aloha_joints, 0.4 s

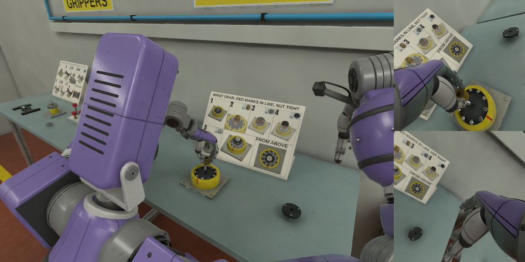R joints 154 61 -74 88 -94 99 -154, 527 -340 1170, 0 0 -100, 100 0 0, 96, tips 15 -12 123, 21 106 124, 4 106 125, -13 107 122. L joints 133 42 -82 113 77 -72 44, 530 56 974, 0 0 -100, -87 50 0, 16, tips 15 -32 124, 24 -64 125, 6 -62 125, -10 -43 56. Torso joints 307. Base. Camera -48 -334 1463, 71 53 -47, 59 -81 -2
[2.323, 0.740, -1.440, 1.970, 1.340, -1.260, 0.763, 0.16, 0.015, -0.032, 0.124, 0.024, -0.064, 0.125, 0.006, -0.062, 0.125, -0.010, -0.043, 0.056, 2.689, 1.065, -1.294, 1.527, -1.639, 1.736, -2.693, 1.00, 0.015, -0.012, 0.123, 0.021, 0.106, 0.124, 0.004, 0.106, 0.125, -0.013, 0.107, 0.122, 0.307, 0.000, 0.000, 0.000]

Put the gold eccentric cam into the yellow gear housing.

[2.315, 0.754, -1.439, 1.979, 1.340, -1.252, 0.750, 0.01, 0.017, -0.050, 0.117, 0.023, -0.054, 0.122, 0.006, -0.053, 0.121, -0.010, -0.042, 0.056, 2.689, 1.065, -1.294, 1.528, -1.639, 1.736, -2.692, 1.00, 0.015, -0.012, 0.123, 0.021, 0.106, 0.124, 0.004, 0.106, 0.125, -0.013, 0.107, 0.122, 0.307, 0.000, 0.000, 0.000]
